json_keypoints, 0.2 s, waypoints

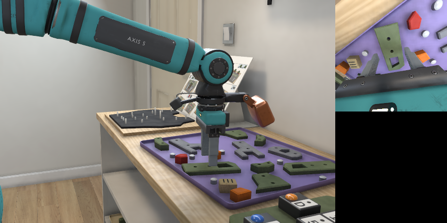R 592 67 44, 0 0 -100, 1 100 0, 67. Base. Camera 372 -739 333, 14 97 -21, 99 -14 0
{"arm": {"points": [592.1, 67.2, 164.4, 591.3, 24.0, 44.3, 592.2, 110.9, 44.4]}, "base": [0.0, 0.0, 0.000]}

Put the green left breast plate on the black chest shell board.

{"arm": {"points": [593.3, 66.5, 148.5, 592.5, 23.2, 28.4, 593.3, 110.0, 28.5]}, "base": [0.1, 0.2, 0.000]}
